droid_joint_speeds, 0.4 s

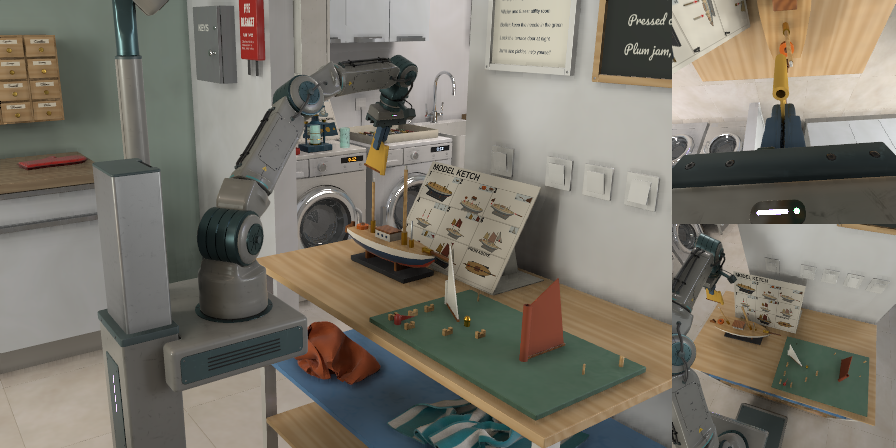R joints -33 44 -37 50 47 92 94, 647 274 340, -3 38 -92, -100 -5 2, 2. Torso joints 554. Camera -511 -1269 671, 53 80 -28, 84 -55 0

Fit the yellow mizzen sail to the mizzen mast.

[-0.07, 0.00, 0.01, 0.00, -0.02, -0.04, 0.07, 1.00, 0.000]
